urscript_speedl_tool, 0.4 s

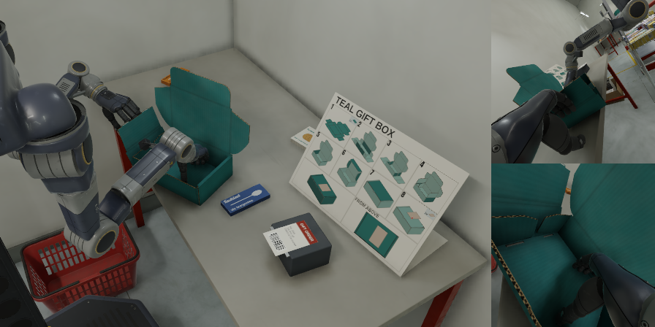R -172 959 1056, 1 100 2, 18 -2 98, 91, tips 14 -8 124, 21 98 125, 4 98 124, -13 100 122, -28 100 105. L -374 894 1180, 39 88 -26, -74 47 48, 50, tips 15 -15 124, 21 -79 125, 4 -81 126, -12 -80 122, -28 -82 110. Base. Camera 1774, 0 66 75, 100 0 0

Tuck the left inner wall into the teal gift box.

speedl(in_tool([0.000, 0.000, 0.000, 0.00, 0.00, 0.00]), a=5) # right
rq_move(23) # right
set_thumb([0.000, 0.000, 0.000]) # right
set_index([0.000, 0.000, 0.000]) # right
set_middle([0.000, 0.000, 0.000]) # right
set_ring([0.000, 0.000, 0.000]) # right
set_little([0.000, 0.000, 0.000]) # right
speedl(in_tool([-0.017, -0.085, -0.023, 0.05, 0.01, 0.02]), a=5) # left
rq_move(118) # left
set_thumb([0.000, 0.000, 0.000]) # left
set_index([0.000, 0.000, 0.000]) # left
set_middle([0.002, 0.002, -0.003]) # left
set_ring([0.000, 0.000, 0.000]) # left
set_little([0.000, 0.000, 0.000]) # left
set_base([0.000, 0.000, 0.000])
